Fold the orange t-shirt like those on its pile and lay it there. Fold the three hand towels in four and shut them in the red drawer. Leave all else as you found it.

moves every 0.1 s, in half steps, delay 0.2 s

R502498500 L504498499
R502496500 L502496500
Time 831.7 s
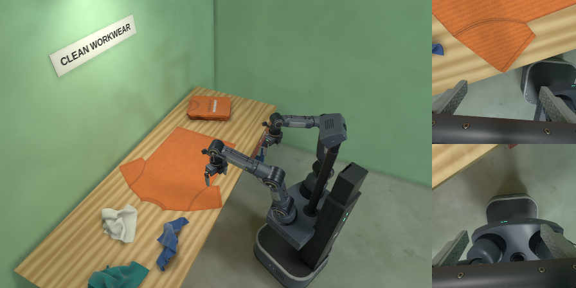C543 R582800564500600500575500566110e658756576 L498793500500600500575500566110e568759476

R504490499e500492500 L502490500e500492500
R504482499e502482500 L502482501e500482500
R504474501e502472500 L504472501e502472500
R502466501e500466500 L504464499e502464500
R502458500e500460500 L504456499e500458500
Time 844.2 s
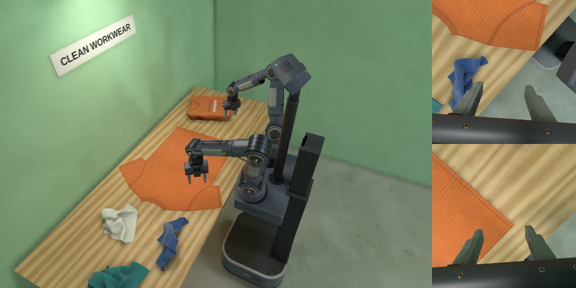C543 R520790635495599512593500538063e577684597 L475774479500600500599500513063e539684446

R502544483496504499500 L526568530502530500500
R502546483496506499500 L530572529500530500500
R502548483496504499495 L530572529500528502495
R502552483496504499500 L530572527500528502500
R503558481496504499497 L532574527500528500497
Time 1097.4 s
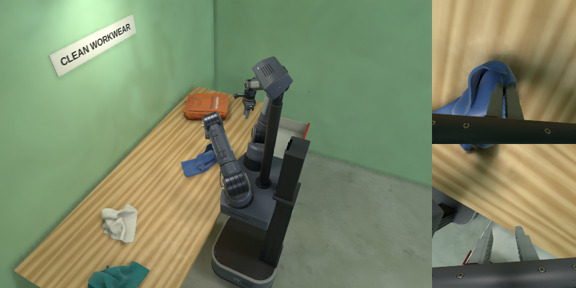C543 R545778621491600498481500598033e575679560 L494828600500600500597500476008e494723536

L501498498500500500512
L502494501
L503486503
L503466503500496500500
L502452501500494500500
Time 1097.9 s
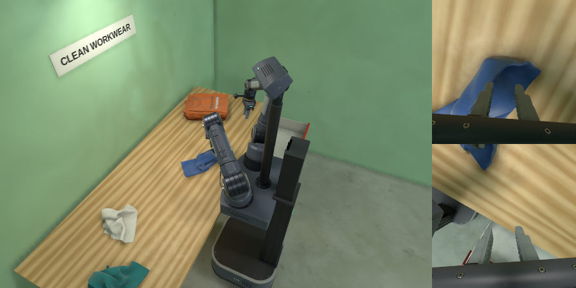C543 R545778621491600498481500598033e575679560 L494828600500600500597500476032e494724536

L502462500500494500500
hold
L500498498
hold
hold
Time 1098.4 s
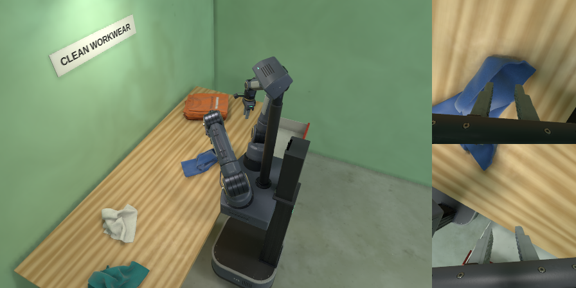C543 R545778621491600498481500598033e575679560 L494820601500600499598500479032e495720535

hold
hold
R501498496
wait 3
R496498493 L492480485502496500500
R493498487 L483460473502492500500
R488498478 L471440458500488502500
R485498475 L464434449500486500500
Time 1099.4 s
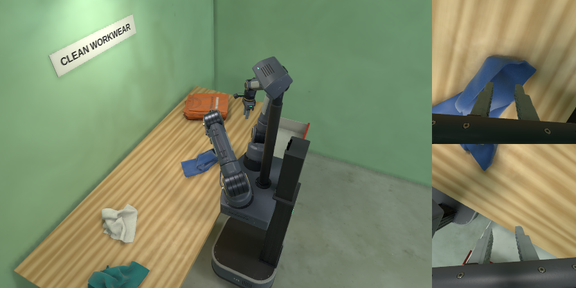C543 R545778621491600498481500598033e575679560 L494820600500600500598499480032e494719534

R482498471 L458436441500484500500
R477498469e496500483 L453448436500484500500
R475498465 L452468432498482500500
R472500464 L449488429500480500500
R467500459 L443502422500478500500
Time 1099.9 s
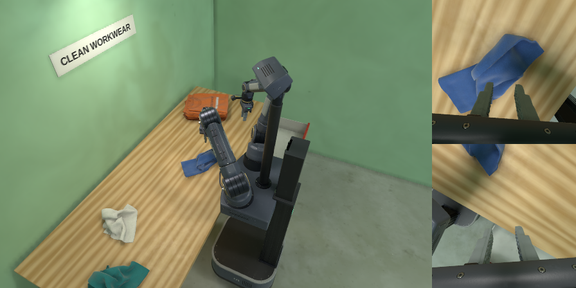C543 R540778615491600498481500598033e575679556 L484805588500600500600500492032e490706520

R462498456 L439510416500480500500
R459498455 L439516415498480500500
R458498455 L438522413498478500500
R459498455 L441526422500478500500
R460500457e499500496 L445530431500478500500
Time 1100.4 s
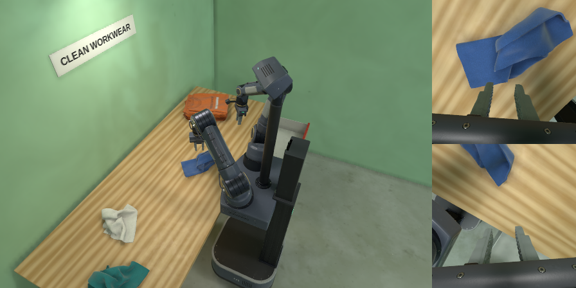C543 R531778605491600498481500598033e576679552 L469806568500600500599500511032e484699507

R459502459 L453542444501480496500
R460504463 L457556451502482491500
R465506470 L468564463504486491500
R473508474 L477564473502488491500
R480508480 L485554481502492493500
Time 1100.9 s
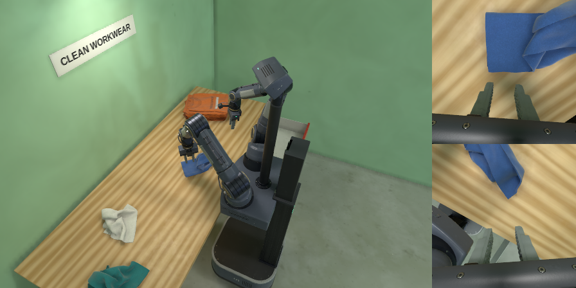C543 R520779595491600498481500598033e576679553 L455816552503600501596497529032e475701501

R484506486 L488540486501494496500
R492502492 L496522493502496500500
L500506498
hold
hold
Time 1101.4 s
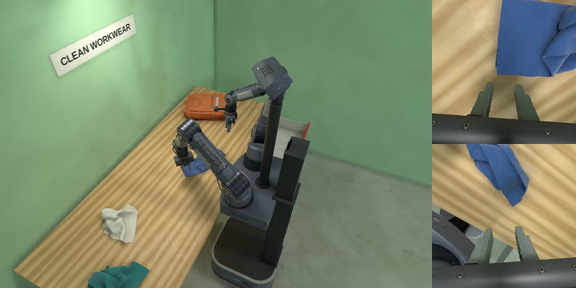C543 R515781590491600498481500598033e576679557 L451828547508600503593491536032e467708501

hold
hold
R502500500
hold
hold
R502498500
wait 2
R500500500502498500500 L501498498500506500500
R500500502502496500500 L502500500500514502500
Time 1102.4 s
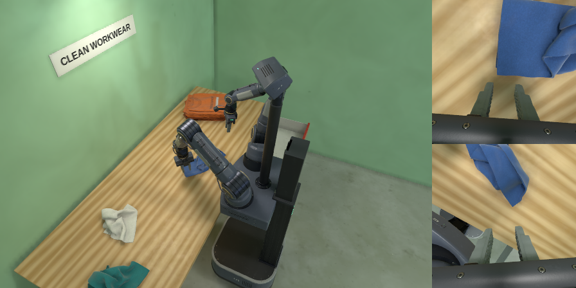C543 R515781591491600498481500598033e576679557 L451828547508600503593491536032e467708501

R499500504502494500500 L502500500501520504500
R497500505502492500500 L504500499501524504500
R497502505502490500500 L502498500503526503500
R497504505502490500500 L502498501503528503500
R497508505502490500500 L502498501501530504500
